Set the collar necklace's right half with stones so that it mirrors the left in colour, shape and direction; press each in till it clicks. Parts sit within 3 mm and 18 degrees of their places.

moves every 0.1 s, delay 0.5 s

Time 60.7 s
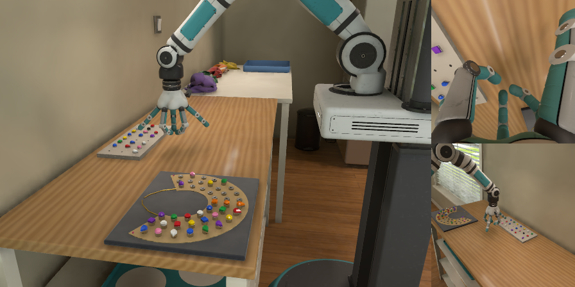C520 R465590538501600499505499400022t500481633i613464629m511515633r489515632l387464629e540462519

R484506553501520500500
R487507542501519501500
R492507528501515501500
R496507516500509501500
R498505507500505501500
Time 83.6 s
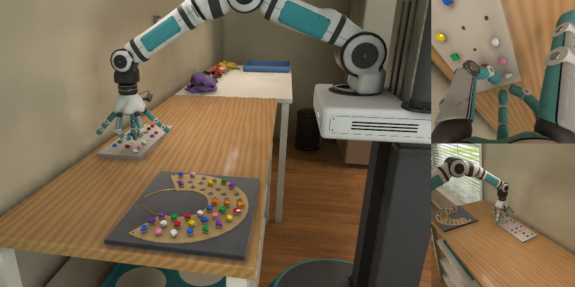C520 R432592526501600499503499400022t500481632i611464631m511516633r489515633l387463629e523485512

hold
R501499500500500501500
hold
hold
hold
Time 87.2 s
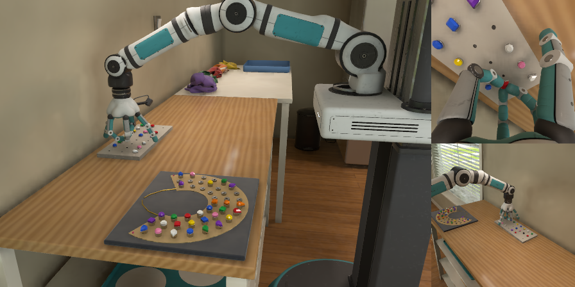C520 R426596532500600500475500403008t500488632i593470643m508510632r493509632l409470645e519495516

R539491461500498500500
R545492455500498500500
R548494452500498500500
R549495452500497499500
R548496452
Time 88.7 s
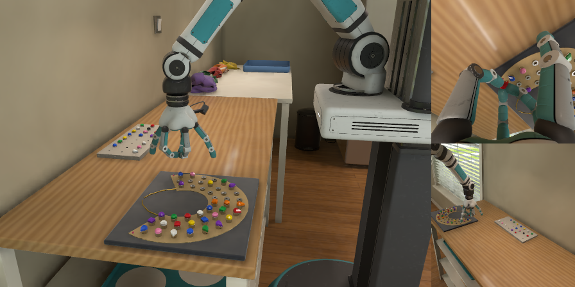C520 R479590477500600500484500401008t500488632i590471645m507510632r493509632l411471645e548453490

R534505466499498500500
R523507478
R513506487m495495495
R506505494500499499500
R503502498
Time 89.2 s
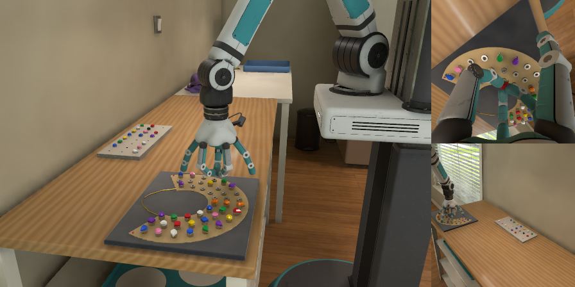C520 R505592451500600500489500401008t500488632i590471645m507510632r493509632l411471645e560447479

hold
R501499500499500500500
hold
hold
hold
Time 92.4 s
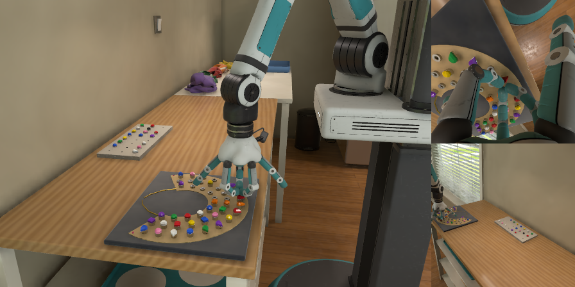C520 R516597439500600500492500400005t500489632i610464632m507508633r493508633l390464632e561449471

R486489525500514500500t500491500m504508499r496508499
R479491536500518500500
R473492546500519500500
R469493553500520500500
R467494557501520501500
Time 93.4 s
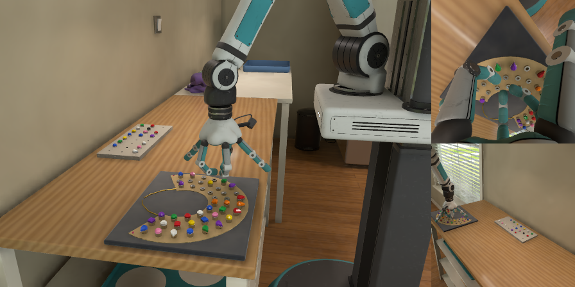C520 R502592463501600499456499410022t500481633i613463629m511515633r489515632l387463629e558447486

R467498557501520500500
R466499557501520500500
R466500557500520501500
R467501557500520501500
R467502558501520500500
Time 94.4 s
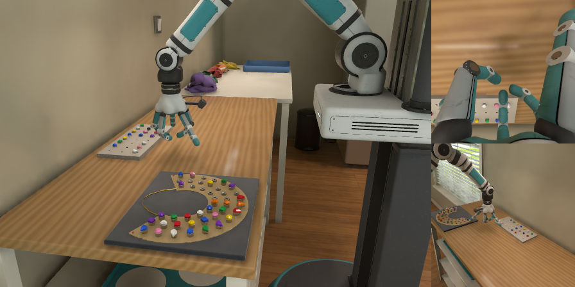C520 R466590522500600499408500462022t500481633i613463629m511515633r489515632l387463629e541459511

R484507527500514501500
R491507515501509501500
R497505506
R499502503500502500500
R500500501500501500500
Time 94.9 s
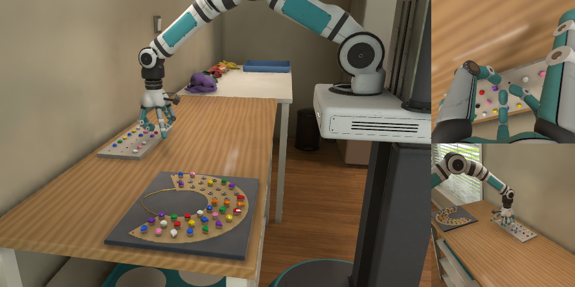C520 R448593551500600500400500499022t500481633i613463629m511515633r489515632l387463629e531476524

hold
R501499500
hold
hold
R501506500
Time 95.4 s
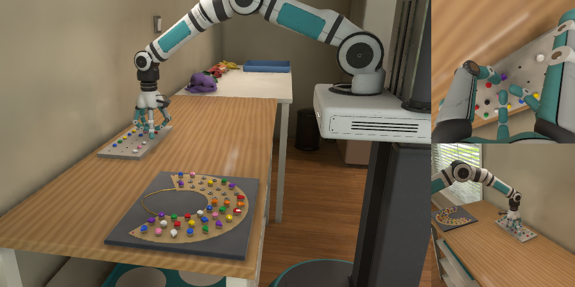C520 R443596560500600499401500515022t500481633i613464629m511515633r489515632l387463629e527485529

R501512499
R501515499
R501513500
R501508500
hold
hold
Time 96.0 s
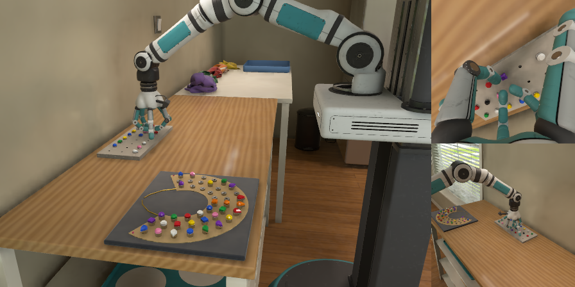C520 R443597560500600500401500515022t500481633i613464629m511515633r489515632l387463629e527485529

Rt500502500m499499500r501499500
Rt500505500m497496500r503496500
Rt500505500
Rt500505500m497496500r503496500
Rt500502499m499498499r501498499
Rt500507494i498501502m496494495r504495495l502501502
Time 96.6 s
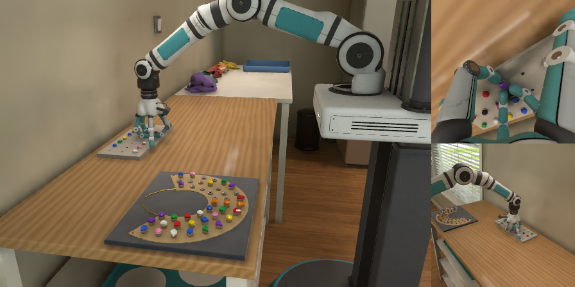C520 R443603560500600500401500515022t500481633i613463629m511515633r489515632l387463629e526488529

Rt500512490i494502505m493490491r507491491l505502505
R501498501t500511491i493502506r506491492l507502506
R501496501i494502505l507502506
R501492500i494502505l506502505
R501489500i494502505l506502505
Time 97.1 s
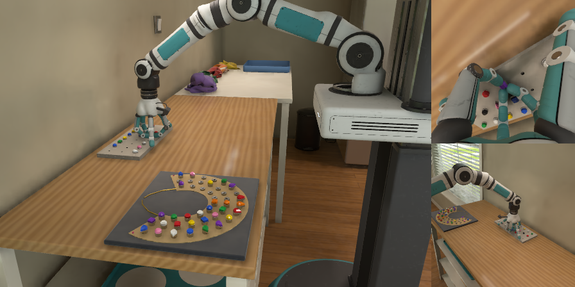C520 R443603560500600500401500515013t500486633i613463629m509512633r492512633l387463629e526488529

R501486500i494502504
R502485500r505491493l503501502
R501489500
R501495500i496501503l501500501
Rt500510492i494502503l503501502
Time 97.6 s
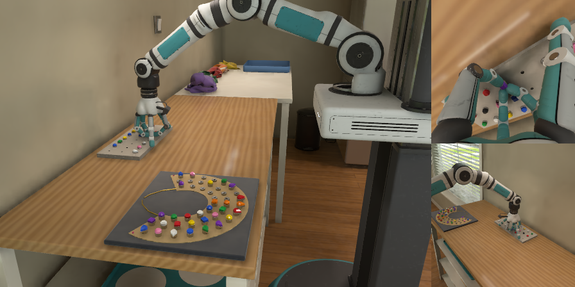C520 R443601560500600500401500515011t500487632i604466637m508511632r493511632l396466637e526487529

Ri496501502
R501498499i500500499m493492492l501500501
R503494494500499500500i498501501l501500500
R506490486500498500500i496501502
R511489474500496500500
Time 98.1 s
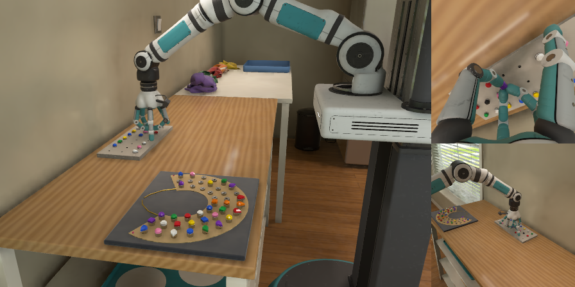C520 R443596560500600500401500515011t500487632i598468641m508511632r493511632l400467640e527484529

R515490461500495500500i497501501l503501502
R519491448500495500500i498501501l504502502
R522492440500495500500
R524494437500494500500
R524496437499494500500l503501501
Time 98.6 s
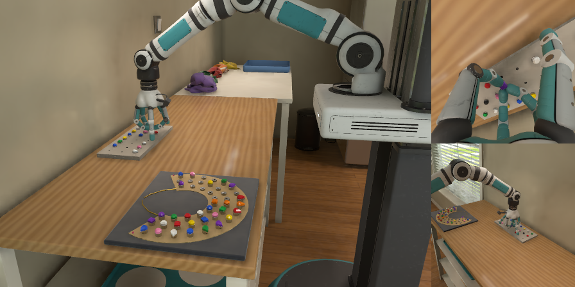C520 R445594555500600500401500513011t500487632i592470644m508511632r492511632l403468642e529479525

R524497437499494500500
R524498437499495500500
R524499436499495499500
R524501437499494499500
R523502437500494500500
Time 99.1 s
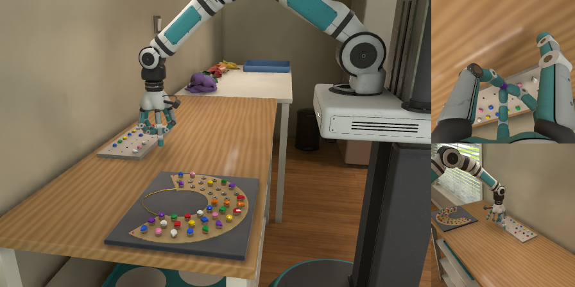C520 R455590525500600501400500502011t500487632i589471645m508511632r492511632l408470644e536464510

R523503439500494500500
R521505446499494500500
R517506456499495500500
R512507471499496500500
R507507484
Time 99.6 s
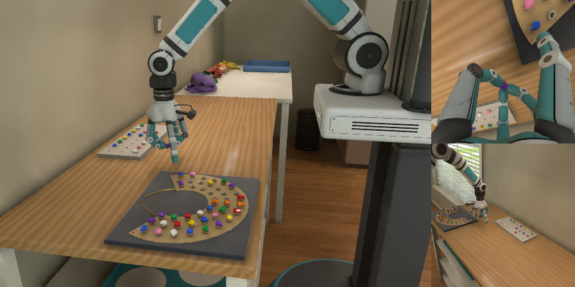C520 R468590490500600500400500492011t500487632i589471645m508511632r492511632l410471645e542457494

R504505493499499500500
R502502497
hold
R501500500
hold
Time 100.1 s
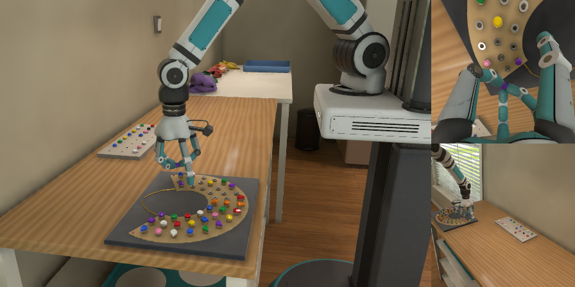C520 R476594467500600500402500483011t500487632i589471645m508511632r492511632l410471645e544457485

hold
hold
hold
hold
R501505501t500508494i499500500m494494494r504494495l501500501
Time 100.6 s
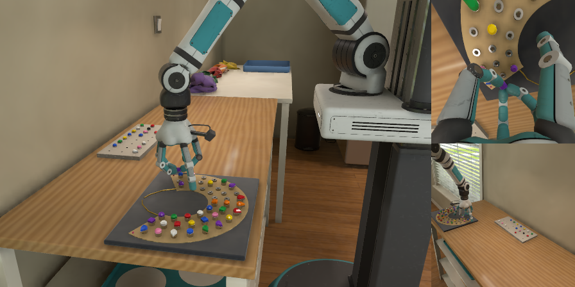C520 R477595465500600500402500482011t500487632i589471645m508511632r492511632l410471645e544458484

R502511501t500506496m495495496r503495497
R502512501t500504497m496496497r502496498
R501508501t500503498m497497497r501497498
R501506501i501500500r501498498
R501505501t500503499i502499499m498498498r501498499l499500499
R501505500t500502498i503499498r501499499l497499498
R501506501t500502498i505498498m499498498l495498497
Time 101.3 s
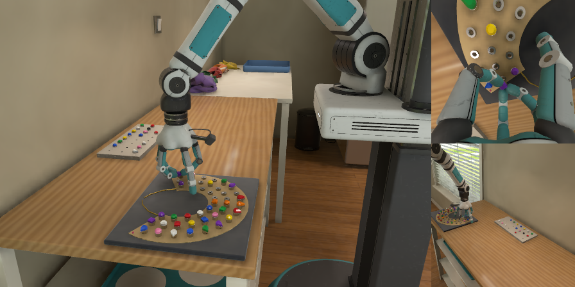C520 R477599465500600500402500482011t500487632i588471645m508511632r492511632l411471645e542460484

R502506501t500502499i506498497m499498499l494498497
Ri507498497l495498497
R502501500i507498496m499499499l495498497
R502498500i508498496r500499500
R502494501i506498496l497499498
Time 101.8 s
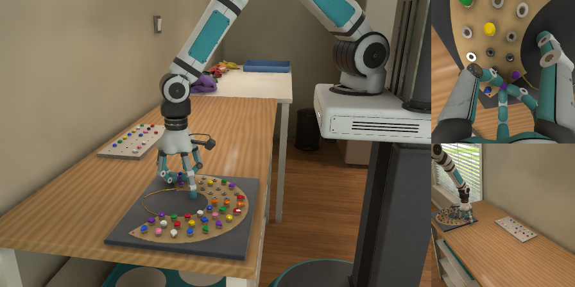C520 R477602465500600499402500482012t500486632i590470644m508511632r492511632l409470644e540461484

R502491501i504499498l497499499
R501490501r501499499l498499499
R501490501i502500499r501499499l499500499
R501492501m500499500l499500499
R501495500t500500501i512496490m500500501r501500501l487496490
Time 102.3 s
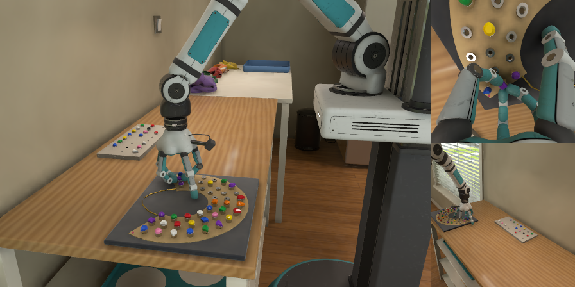C520 R477601465500600499402500482012t500486633i598468640m508511632r492511632l402468640e541461483

Rt500504501m498498501r502497501
Rm498497501r503497501
R501499501t500505500m497496500r503496500
Rt500505500m497496500r504495501
R501498502t500497500m500501500r500501499
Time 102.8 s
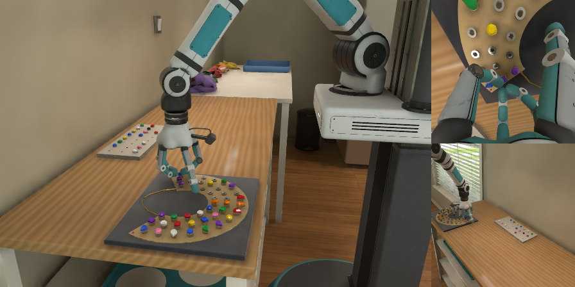C520 R477597465500600500402500482009t500488632i603467637m508510632r492510632l396466637e543458484

R498494506t500492500m502505499r498505498
R494490512500501500500t500489500m504507499r495509500
R486489522500503500500t500491500m504507500r496507500
R480490533500504500500r497505500
R473491543500504500500
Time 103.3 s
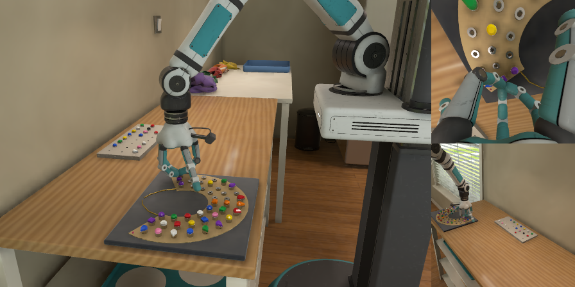C520 R477597465500600500402500482000t500494633i612464629m507507634r494506635l388463630e543458484

R469492550500504500500m500501500
R467493553500504500500
R467494553500504500500
R467496553501504500500
R467497553501505501500
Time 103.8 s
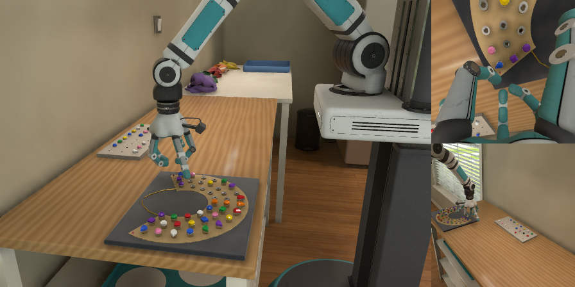C520 R468592479500600500401500487022t500481633i612464629m511515633r489515633l387463629e541459491

R467498553500505501500
R467498553500504501500
R467500553501504501500
R467501552501504501500
R470502548500504500500
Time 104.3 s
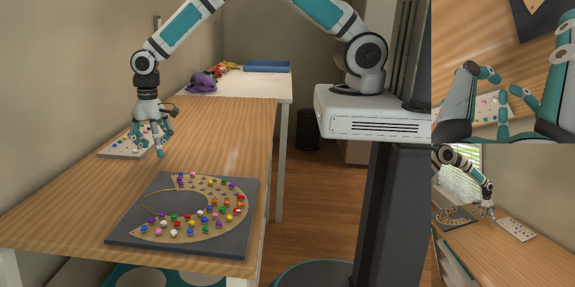C520 R449590508500600500400500495022t500481633i612464629m511515633r489516633l387463629e532468504

R473503543500504500500
R477503537501503501500
R482503530501502501500
R486503524500502501500
R488504521500503502500
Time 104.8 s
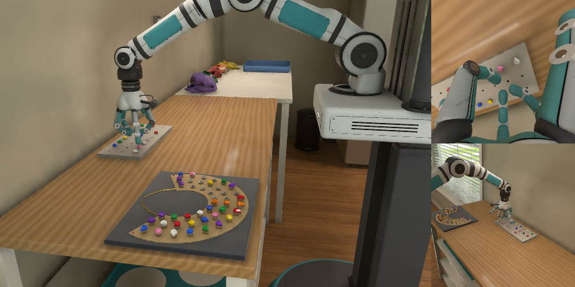C520 R433590533500600499400500502022t500481633i612464629m511515633r489516633l387463629e525482515

R491505516501503503500
R495506511502502503500
R497504506501501503500
R499503503
hold
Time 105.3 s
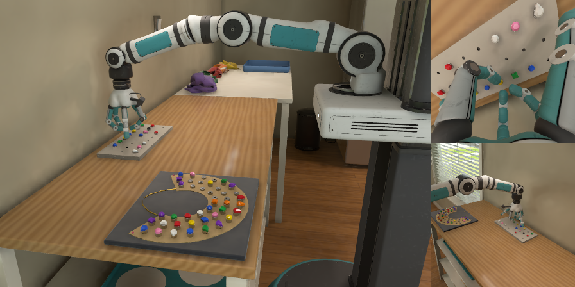C520 R422593550500600499400500507022t500481633i612464629m511515633r489516633l387463629e519506524

hold
hold
hold
hold
hold
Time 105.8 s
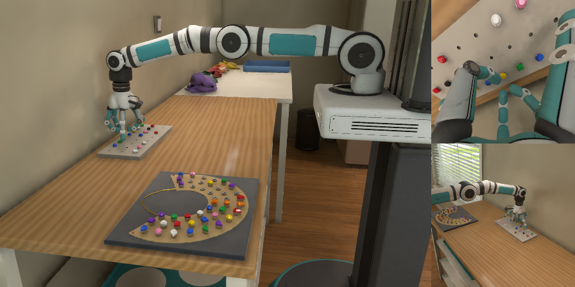C520 R419595555496600501401496510022t500481633i612464629m511515633r489516633l387463629e518515526

hold
hold
R503498499
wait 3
R502501500
R502508500
R503515500
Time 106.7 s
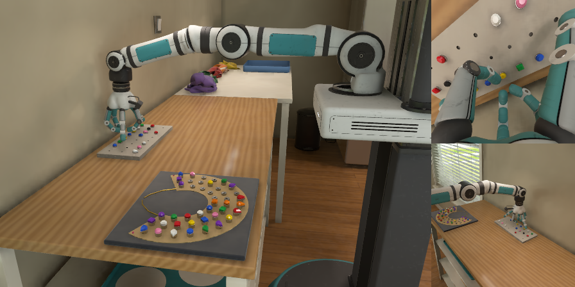C520 R419595555496600501401496510022t500481633i612464629m511515633r489516633l387463629e518514526

R503517501
R502514501
R501508500
hold
R502499500
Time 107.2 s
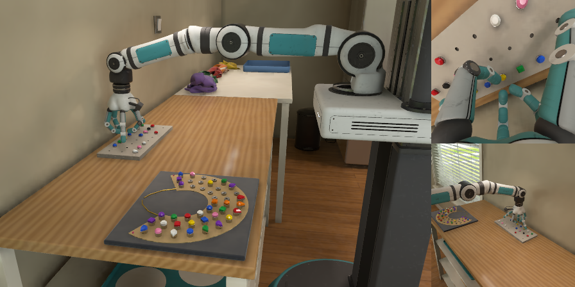C520 R419598554496600501401496510022t500481633i612464629m511515633r489516633l387463629e518515526

Rt500502500m499498500r501498500
R502499500t500505500m497496500r503495500
Rt500505500m497496500
Rt500505500m497496499r503496499
Rt500502499m498498498r502498498
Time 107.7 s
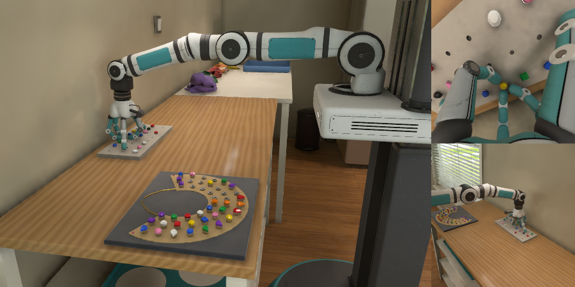C520 R419603554496600501401496510022t500481633i612464629m511515633r489516633l387463629e518519526

Rt500507495i496501503m496494495r505494495l502501502
Rt500511490i494502505m493490491r507491491l505502505
R502497500t500511491i494502505r507491492l507502506
R502495500t500511491i494502505l507502506
R502492500i494502505m494491493l506502505
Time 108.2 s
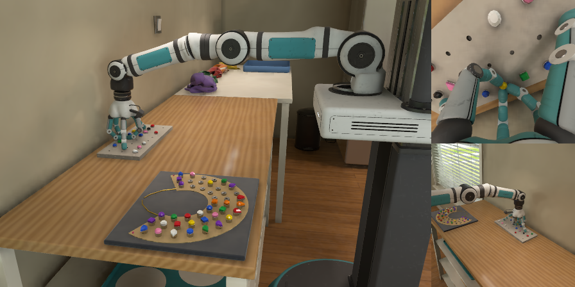C520 R419603554496600501401496510012t500486633i612464629m508511633r492511633l387463629e518519526

R502489500t500511492i494502504l506502505
R502484500t500510492i494502504r506492493
R502481500i494502504
R502487500i493502504m494492493
R502494500t500509493i493502504m495492494r506493494
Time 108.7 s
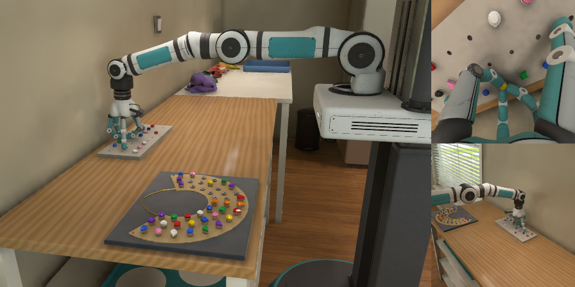C520 R419602554496600501401496510009t500487632i605466635m507511632r492510632l394466636e518519526

Ri493502504
Ri495502503
R502498499
R506495495500499498500m495493494l501500501
R510492491499499496500
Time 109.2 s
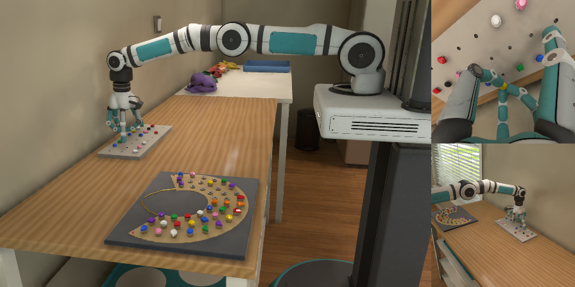C520 R419595554496600501401496510009t500487632i596469642m507511632r492510632l399467640e518513526

R514492486i499500500
R517495483500499499500
R519495481r505494495
R522495477500499500500
R528495470499499500500
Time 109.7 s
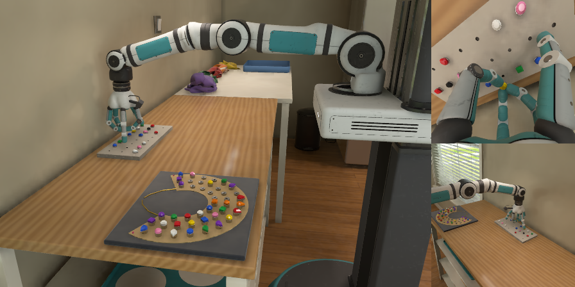C520 R421594552499600500400499509009t500487632i590471645m507511632r492510632l400467640e518510525

R533495465499499500500
R538495459500498500500
R543495454500498500500
R546496450500498499500
R547497450500498499500
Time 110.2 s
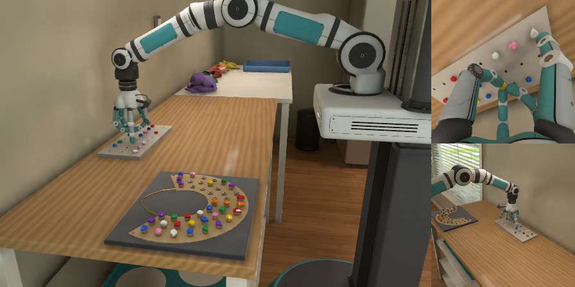C520 R432592540500600500400500507009t500487632i589471645m507511632r492510632l402468641e523487519

R546498450499498499500
R546498451499498499500
R546498451499498499500
R546499450499498500500
R546500450500498500500
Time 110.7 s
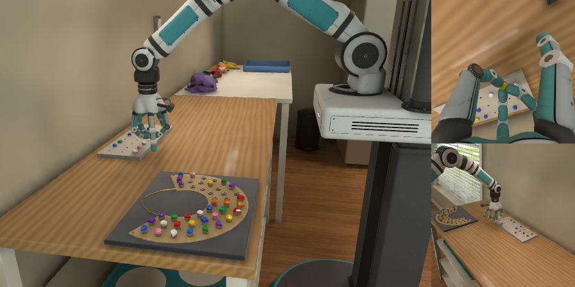C520 R454590515499600501400499504009t500487632i589471645m507511632r492510632l402468641e535465507

R546501451500498499500
R546502451499498499500
R546502451499498499500
R546503451
R545503451499498500500
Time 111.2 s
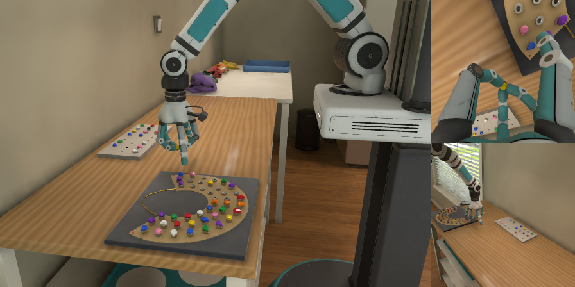C520 R479590487499600500400499500009t500488632i589471645m507511632r492510632l402468641e548452495

R541504455499498500500
R535505462499498499500
R525506473499498499500
R515506485
R508504493
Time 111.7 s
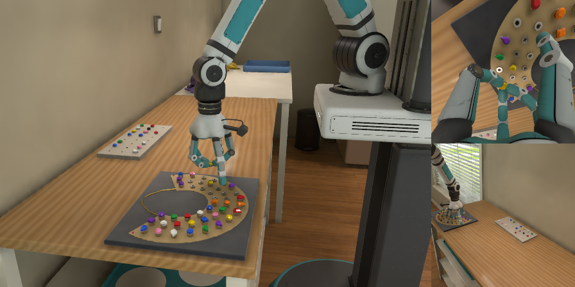C520 R503592460499600500400499497009t500488632i589471645m507511632r492510632l402468641e559447483

R503502497
R502501499
hold
R501499500
hold
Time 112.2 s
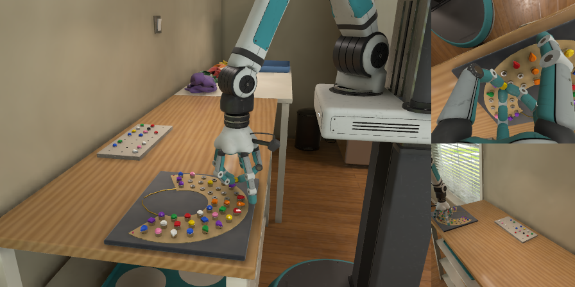C520 R515595447500600500400500494009t500488632i589471645m507511632r492510632l402468641e563446477

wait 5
R500499502r506495495
hold
hold
R501506501
R501512501t500506495m497494496r505497497
R501512502t500505496m498496497r504498498
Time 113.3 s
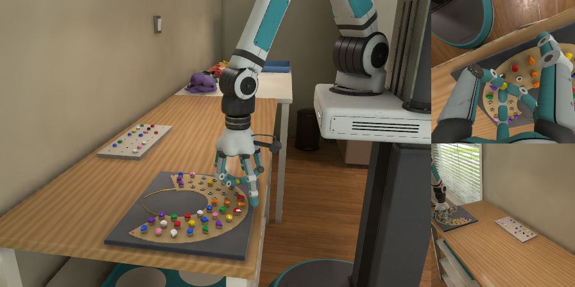C520 R515595447500600500400500494009t500488632i589471645m507511632r492510632l402468641e562447476

R501509501t500504497m498496498r503499499
R501507501t500503497m498497498r502499499
R501505501i501500500l498500498
R501505501t500502498i503499499m498498498l497499498
R501506501i504499498r501499499l496499497
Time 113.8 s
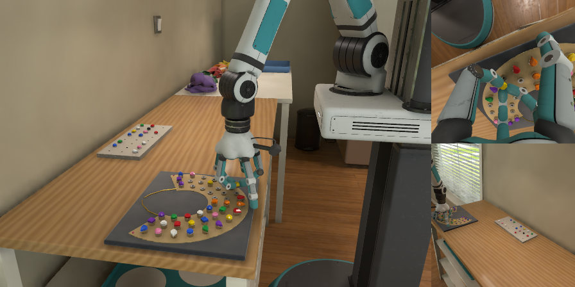C520 R515599447500600500400500494009t500487632i589471645m508511632r493510632l402468641e560449474

R501506500501500501500i505499498l495498496
Ri506499497r501500500l495499496
R501501501i506499497m498499499
R501497502t500502499m499499500l495498496
R501494501i503500498
